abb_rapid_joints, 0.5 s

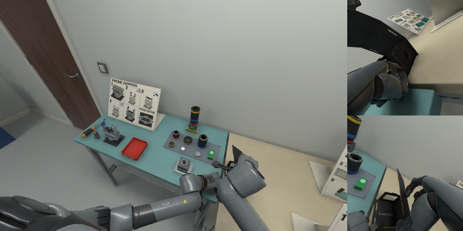R joints 2 25 -42 125 -21 -92 66, 470 -145 178, 11 -6 -99, 92 -37 12, 33, tips 18 13 110, 27 80 112, 6 44 75, -13 40 67. L joints 8 15 -56 85 6 -21 11, 461 -98 -11, 21 -26 -94, -59 74 -33, 0, tips 35 -77 95, 30 -110 121, 6 -40 65, -13 -37 59. Torso joints 818. Base. Camera 128 27 730, 71 24 -66, 32 -95 0
T_ROB_R: MoveAbsJ [2.2,25.4,-42.1,124.8,-21.0,-92.2,65.6], vmax, fine, tool0;
T_ROB_R: g_MoveTo 32.7;
T_ROB_R: Set_thumb [17.5,12.8,110.2];
T_ROB_R: Set_index [27.0,80.2,111.8];
T_ROB_R: Set_middle [5.6,44.0,74.7];
T_ROB_R: Set_ring [-13.1,40.3,66.5];
T_ROB_L: MoveAbsJ [8.2,14.8,-56.4,85.1,5.9,-21.4,10.8], vmax, fine, tool0;
T_ROB_L: g_MoveTo 0.0;
T_ROB_L: Set_thumb [35.3,-77.1,94.6];
T_ROB_L: Set_index [29.5,-110.1,120.6];
T_ROB_L: Set_middle [5.6,-40.4,64.6];
T_ROB_L: Set_ring [-13.0,-37.2,59.2];
Set_torso [817.7];
Set_base [0.0,0.0,0.0];

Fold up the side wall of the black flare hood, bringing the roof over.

T_ROB_R: MoveAbsJ [-5.2,34.3,-45.5,118.1,-34.1,-66.8,74.1], vmax, fine, tool0;
T_ROB_R: g_MoveTo 32.2;
T_ROB_R: Set_index [26.9,80.2,110.8];
T_ROB_R: Set_middle [5.6,43.5,74.8];
T_ROB_R: Set_ring [-13.1,40.3,67.1];
T_ROB_L: MoveAbsJ [8.8,14.5,-56.7,84.2,6.2,-22.8,10.8], vmax, fine, tool0;
T_ROB_L: Set_thumb [36.1,-77.3,94.8];
T_ROB_L: Set_index [28.7,-98.4,124.1];
T_ROB_L: Set_middle [5.6,-40.4,64.5];
T_ROB_L: Set_ring [-12.9,-37.2,59.3];
Set_torso [816.8];
Set_base [-0.1,0.0,0.0];
